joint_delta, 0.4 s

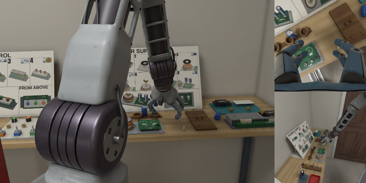R joints -8 29 126 -27 -10 120, 857 94 77, 53 15 -83, 14 -99 -9, 82, tips 18 -52 147, 18 46 146, -18 46 146, -18 -46 146. Torso joints 380. Base. Camera -15 -300 476, 81 49 -32, 51 -86 -2

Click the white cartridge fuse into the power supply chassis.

R611559501403303369470t500514492i500482484m500482485r500518485 B500500500
